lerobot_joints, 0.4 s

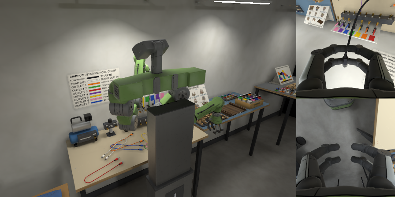R joints 102 -46 92 67 119 149 25, 15 -512 194, 0 0 -100, 99 -15 0, 25, tips 18 -20 131, 18 21 131, -18 20 131, -18 -21 131. L joints -42 27 80 49 62 -151 14, 492 -172 579, 51 -45 -74, 13 88 -45, 0, tips 19 6 130, 18 -4 130, -18 -13 130, -18 12 129. Torso joints 840. Base. Camera -775 483 982, 81 -43 -39, -48 -88 -3
{"right_j1.pos": 102.0, "right_j2.pos": -46.0, "right_j3.pos": 92.0, "right_j4.pos": 67.2, "right_j5.pos": 118.7, "right_j6.pos": 149.4, "right_j7.pos": 25.4, "right_grip.pos": 20, "right_thumb_x.pos": 18.5, "right_thumb_y.pos": -20.4, "right_thumb_z.pos": 130.7, "right_index_x.pos": 18.4, "right_index_y.pos": 20.5, "right_index_z.pos": 130.6, "right_middle_x.pos": -18.4, "right_middle_y.pos": 20.5, "right_middle_z.pos": 130.9, "right_ring_x.pos": -18.4, "right_ring_y.pos": -20.8, "right_ring_z.pos": 130.6, "left_j1.pos": -42.0, "left_j2.pos": 26.6, "left_j3.pos": 80.3, "left_j4.pos": 49.5, "left_j5.pos": 62.0, "left_j6.pos": -150.6, "left_j7.pos": 14.1, "left_grip.pos": 0, "left_thumb_x.pos": 19.2, "left_thumb_y.pos": 6.2, "left_thumb_z.pos": 129.8, "left_index_x.pos": 18.4, "left_index_y.pos": -3.9, "left_index_z.pos": 129.6, "left_middle_x.pos": -18.4, "left_middle_y.pos": -12.6, "left_middle_z.pos": 129.6, "left_ring_x.pos": -18.4, "left_ring_y.pos": 11.8, "left_ring_z.pos": 129.4, "t1.pos": 840.4, "forward.pos": 0.0, "left.pos": 0.0, "turn_left.pos": 0.0}

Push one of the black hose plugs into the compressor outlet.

{"right_j1.pos": 102.0, "right_j2.pos": -46.0, "right_j3.pos": 92.0, "right_j4.pos": 67.2, "right_j5.pos": 118.7, "right_j6.pos": 149.4, "right_j7.pos": 25.4, "right_grip.pos": 20, "right_thumb_x.pos": 18.4, "right_thumb_y.pos": -20.3, "right_thumb_z.pos": 130.7, "right_index_x.pos": 18.4, "right_index_y.pos": 20.3, "right_index_z.pos": 130.3, "right_middle_x.pos": -18.4, "right_middle_y.pos": 20.9, "right_middle_z.pos": 131.0, "right_ring_x.pos": -18.4, "right_ring_y.pos": -21.1, "right_ring_z.pos": 131.1, "left_j1.pos": -42.0, "left_j2.pos": 26.7, "left_j3.pos": 80.3, "left_j4.pos": 49.4, "left_j5.pos": 62.0, "left_j6.pos": -150.6, "left_j7.pos": 14.1, "left_grip.pos": 0, "left_thumb_x.pos": 18.3, "left_thumb_y.pos": -9.5, "left_thumb_z.pos": 117.0, "left_index_x.pos": 18.4, "left_index_y.pos": 20.0, "left_index_z.pos": 109.6, "left_middle_x.pos": -18.4, "left_middle_y.pos": 11.8, "left_middle_z.pos": 112.4, "left_ring_x.pos": -18.4, "left_ring_y.pos": -13.3, "left_ring_z.pos": 111.4, "t1.pos": 840.4, "forward.pos": 0.0, "left.pos": 0.1, "turn_left.pos": 0.0}
